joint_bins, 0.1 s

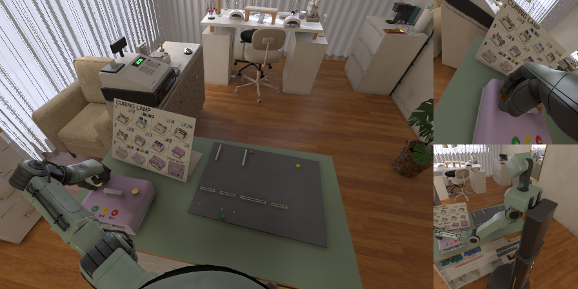R joints -44 42 65 -39 -100 76, 648 374 110, 3 -1 -100, 75 -66 3, 18, tips 18 38 149, 31 75 149, 8 75 150, -14 51 69. Torso joints 664. Base. Camera 109 -13 816, 69 -11 -72, -16 -99 0

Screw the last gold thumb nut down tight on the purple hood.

128 137 109 129 123 149 6 128 128 128 128 127 128 128 128 128 128 128 127 128 128 128 128
